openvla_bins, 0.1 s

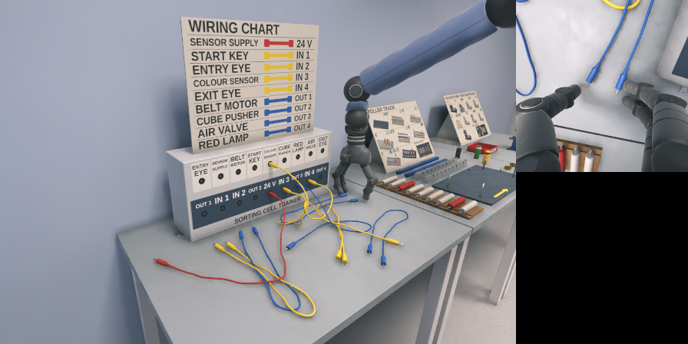R 350 70 1114, 5 96 27, -65 -17 74, 72, tips 0 -48 176, 15 47 178, -15 47 178. Base. Camera 493, -1 -93 -36

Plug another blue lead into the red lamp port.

130 126 124 128 128 128 121 128 128 128 128 128 128 128 128 128 128 128 128
